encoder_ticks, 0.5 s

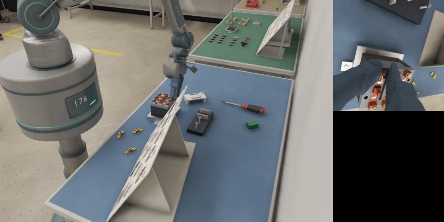R joints -57 62 99 -28 42 -107, 348 342 98, 9 -44 -89, 12 -88 45, 12. Torso joints 429. Base. Camera 884 -535 732, -45 69 -57, 84 54 -2
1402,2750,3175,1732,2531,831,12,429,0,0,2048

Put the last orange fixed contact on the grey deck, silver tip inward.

1401,2747,3178,1732,2532,830,27,429,0,0,2048
